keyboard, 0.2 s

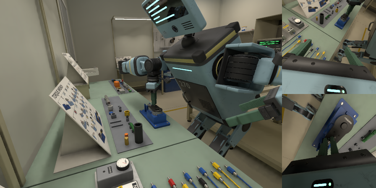R 58 280 762, 0 100 1, -38 0 -93, 10. L 253 173 352, -57 58 59, 72 0 69, 110. Base. Camera 368, -2 28 96, 100 6 0

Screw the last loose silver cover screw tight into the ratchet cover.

R> f2
